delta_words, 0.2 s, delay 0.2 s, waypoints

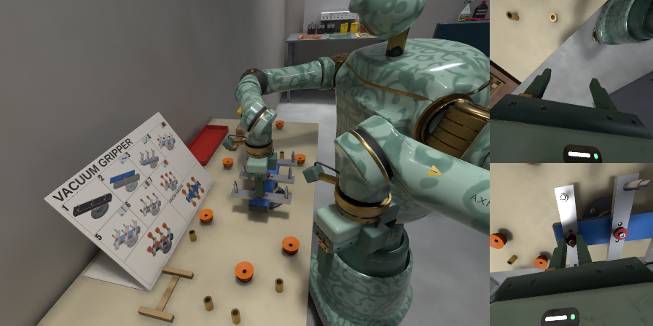R 10 460 557, -1 100 1, 17 0 99, 19. L 141 383 268, 0 100 1, 93 0 38, 74. Base. Camera 566, -4 55 83, 100 7 0

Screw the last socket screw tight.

R down 1 tipaway 1 ccw 47 L right 0 tipaway 0 B500500501
